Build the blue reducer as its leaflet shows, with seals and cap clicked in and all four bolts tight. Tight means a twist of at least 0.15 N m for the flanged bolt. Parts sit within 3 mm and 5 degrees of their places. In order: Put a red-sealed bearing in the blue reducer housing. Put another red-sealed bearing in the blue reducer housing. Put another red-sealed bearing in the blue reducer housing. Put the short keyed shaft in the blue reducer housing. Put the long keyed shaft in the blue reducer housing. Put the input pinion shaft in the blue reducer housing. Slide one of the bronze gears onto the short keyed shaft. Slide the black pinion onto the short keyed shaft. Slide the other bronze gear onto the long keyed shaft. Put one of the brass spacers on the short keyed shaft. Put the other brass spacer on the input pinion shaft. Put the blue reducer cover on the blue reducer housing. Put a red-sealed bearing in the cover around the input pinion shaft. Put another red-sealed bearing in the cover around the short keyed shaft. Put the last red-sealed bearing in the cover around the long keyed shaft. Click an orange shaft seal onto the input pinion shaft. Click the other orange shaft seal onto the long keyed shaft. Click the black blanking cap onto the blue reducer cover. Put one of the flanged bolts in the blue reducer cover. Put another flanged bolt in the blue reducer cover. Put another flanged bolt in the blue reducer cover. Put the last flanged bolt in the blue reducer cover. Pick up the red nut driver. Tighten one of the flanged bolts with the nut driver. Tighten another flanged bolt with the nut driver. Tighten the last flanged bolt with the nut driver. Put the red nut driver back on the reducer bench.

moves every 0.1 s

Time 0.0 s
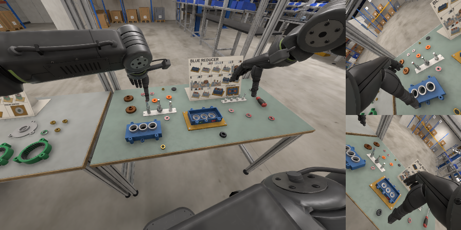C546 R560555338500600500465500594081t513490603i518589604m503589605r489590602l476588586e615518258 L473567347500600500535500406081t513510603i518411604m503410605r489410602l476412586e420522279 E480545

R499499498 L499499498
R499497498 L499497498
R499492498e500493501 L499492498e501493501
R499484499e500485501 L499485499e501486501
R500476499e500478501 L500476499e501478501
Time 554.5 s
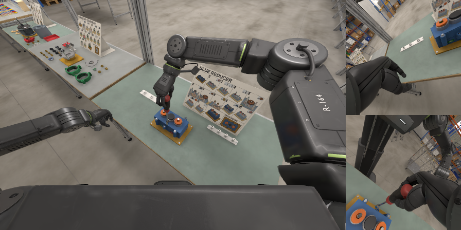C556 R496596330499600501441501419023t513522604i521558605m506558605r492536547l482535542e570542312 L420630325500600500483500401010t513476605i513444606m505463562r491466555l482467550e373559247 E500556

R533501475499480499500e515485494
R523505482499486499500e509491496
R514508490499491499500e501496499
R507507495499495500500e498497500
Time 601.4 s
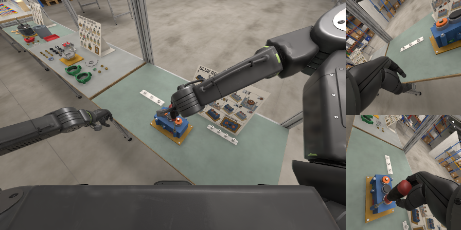C556 R504604324501600500484500599020t512523604i520562606m505549603r492535547l482535543e577527307 L420630325500600500483500401010t513476605i513444606m505463562r491466555l482467550e373559247 E500556

R501499499t500498500i500501500m500502500r500501500
R501499499500499500500t501501500i499498500m500504502r500499508l500498507
Rt501508499i499495499m500501501r500499507l500498506
Rt502511498i499494499m500499500r500500502l500500502
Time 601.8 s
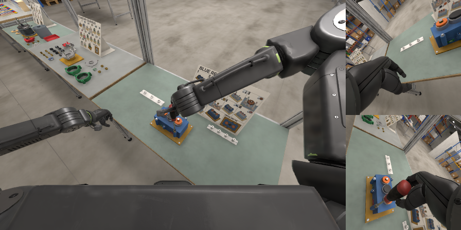C556 R504604324501600500483500599020t512525604i520562605m505552604r492534554l482533549e577527307 L420630325500600500483500401010t513476605i513444606m505463562r491466555l482467550e373559247 E500556

Rm500496499l501501498
Rt501508498i499493499
Rr500500498l501501498
Ri499492499r500500498
Rt501507498r500500498l500500498
Rt501506498r500500498l500500498
Rt501505499i500493499r500501498
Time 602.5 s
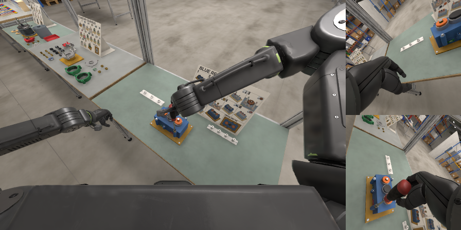C556 R504604324501600500483500599017t512526604i520562606m505548603r492535549l482534545e577527307 L420630325500600500483500401010t513476605i513444606m505463562r491466555l482467550e373559247 E500556

hold
Rt501503499i500497499
R501500499500501500500t500501500i499500500r500499501l500500501
Rt500499500i499501500m500501500
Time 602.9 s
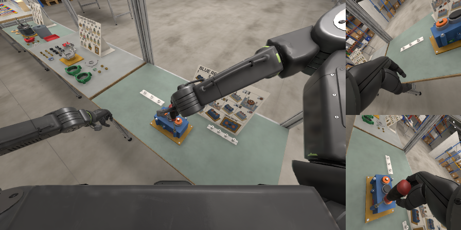C556 R504604324501600500483500599018t512525604i521562606m505548603r492536548l482534544e577527307 L420630325500600500483500401010t513476605i513444606m505463562r491466555l482467550e373559247 E500556

Rt500499500i499502500m500502500
R499500499t500498500i500502500m500503500
R494501500500499501500t500497500i500503500m500504500e493500502
R492501501t501500500i500494500m500505502r500499506l500498506e490499502
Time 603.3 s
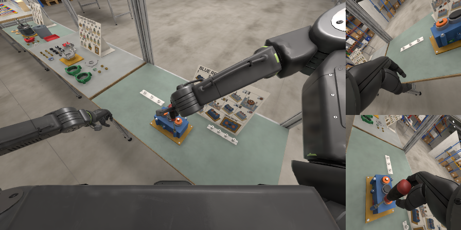C556 R503604324501600500484500599023t511523604i520565606m505551603r492535549l482534544e576527307 L420630325500600500483500401010t513476605i513444606m505463562r491466555l482467550e373559247 E500556

R493500500i500494500e492499502
R497500500500500500500i500494499r500500505
R500499499t501502500i500498500m500499500
Rt501506499i500498499m500498499r500500499l501501499
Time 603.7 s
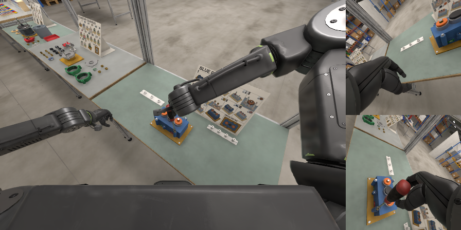C556 R502604325500600500483500599023t512522604i520561606m505554605r492534555l482532550e574527307 L420630325500600500483500401010t513476605i513444606m505463562r491466555l482467550e373559247 E500556

Rr500500497l501500498
Ri500497499
Rt500504499m500499500r500500498l500500498
Rt500503499i499496499r500501498
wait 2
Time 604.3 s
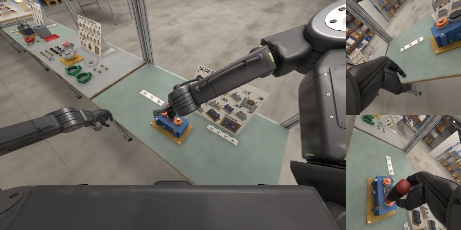C556 R502604325500600500483500599021t512523604i520561605m505552604r492535551l482533547e574527307 L420630325500600500483500401010t513476605i513444606m505463562r491466555l482467550e373559247 E500556

R504500498t501508498i500494499m500498499l500501499
R506500498t502513497i500492499m500496499r499500498l500500498
R509500497m500496499l500500498
R509499497t501512497i499490499m500497499r500500498l500501498
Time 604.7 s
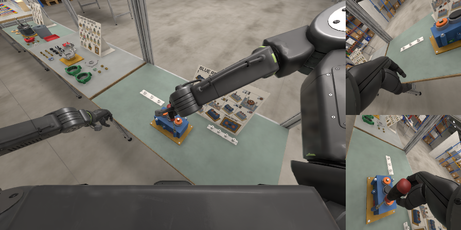C556 R503604324500600500483500599016t512527604i521562606m505548603r491535549l482533545e575527307 L420630325500600500483500401010t513476605i513444606m505463562r491466555l482467550e373559247 E500556

R507499498i498488498r500501498
R504498498t501507498i499491498l500500499
R502498499500501500500t501503499i500497499r500500501l500499500
Rt501500500i500501500m500501501l500499501
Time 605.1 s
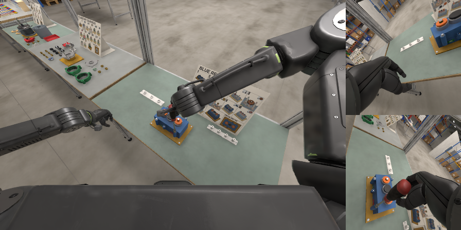C556 R504604324500600500484500599017t512525604i521562606m505548603r492535549l482533544e577527306 L420630325500600500483500401010t513476605i513444606m505463562r491466555l482467550e373559247 E500556

Rt501499500i500502500m500502501
R501498498500499500500t501498500i500502500m500503500
Rt501500500i499497499m500503501r500499506l501500505
Rt501505499i499494499r500499505l501500504
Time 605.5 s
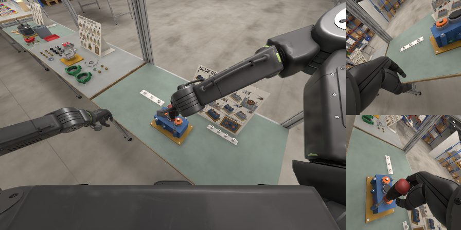C556 R504604324500600500483500599019t513525604i520562605m505551604r492534553l482533548e577527306 L420630325500600500483500401010t513476605i513444606m505463562r491466555l482467550e373559247 E500556

R502500499t501510498i499493499m500499500r500500501l501500501
Rt500498501i500497501m500504501r500500502l500500501
Rt499495501i500497501m500504501
R501500499i500497500r500500502
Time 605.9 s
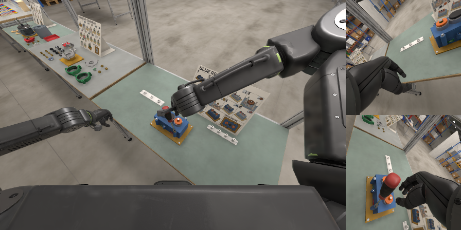C556 R504604324500600500483500599017t513525604i520557606m505554605r492534555l482533549e577527306 L420630325500600500483500401010t513476605i513444606m505463562r491466555l482467550e373559247 E500556

Rl500500501
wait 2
R501499499500501500500t500494500i500506500m500506500
Rt500488500i500512500m500511500
Rt500484500i500516500m500516500
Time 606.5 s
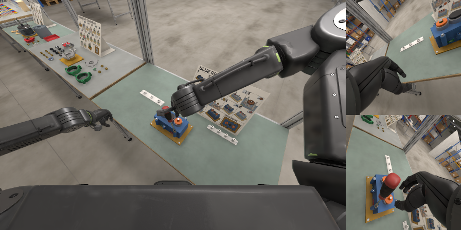C556 R504604324500600500484500599034t512516604i520563605m505563605r492534556l482533550e577527306 L420630325500600500483500401010t513476605i513444606m505463562r491466555l482467550e373559247 E500556

R501497499t500486500i500513500m500513500
R501487498
R501475498e504482491
R500464498501499500500e502468485
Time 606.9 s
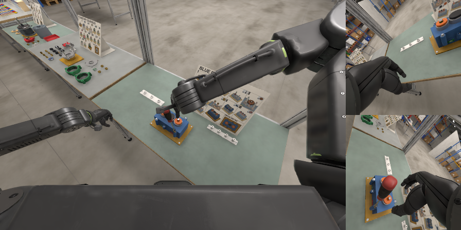C556 R504600324500600500484500599055t512505604i520573605m505573605r492534556l482533550e577525305 L420630325500600500483500401010t513476605i513444606m505463562r491466555l482467550e373559247 E500556

R497459498e499462482
R488466496e488469488
R477479495e477482497
R473496494e471495506
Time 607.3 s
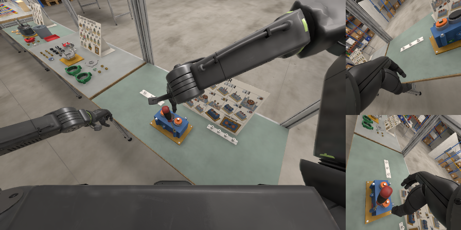C556 R499589323501600501483500599056t512505604i520573605m505573605r492534556l482533550e574514302 L420630325500600500483500401010t513476605i513444606m505463562r491466555l482467550e372559247 E500556

R475510495e471504510
R484521496e477510511
R493526497
R500528498500500501500
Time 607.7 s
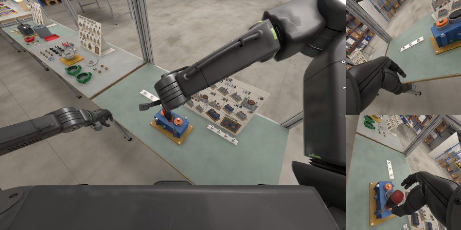C556 R494594322501600500483500599056t512505604i520573605m505573605r492534556l482533550e567516304 L421630325500600500483500401010t513476605i513444606m505463562r491466555l482467550e373559247 E500556

R504527498
R505524499
R504519499
R503512499
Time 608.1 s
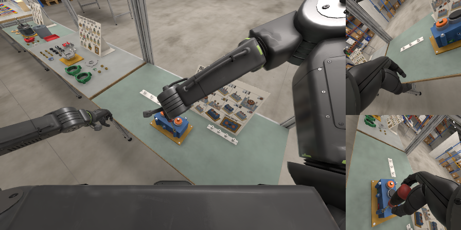C556 R495603322500600500483500599056t512505604i520573605m505573605r492534556l482533550e565522307 L420630325500600500483500401010t513476605i513444606m505463562r491466555l482467550e373559247 E500556

hold
hold
Rt500504500i500497500m500497500
Rt500509500i500491500m500492500
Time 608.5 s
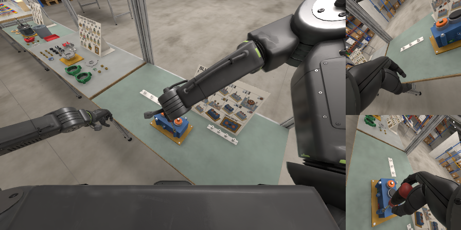C556 R495604322500600500483500599052t512507604i520571605m505572605r492534556l482533550e565523308 L421630325500600500483500401010t513476605i513444606m505463562r491466555l482467550e373559247 E500556

Rt500513500i500487500m500488500
Rt500512500i500488500m500488500
Rt500510500i500490500m500489500
Rt500503500i500495500m500495500
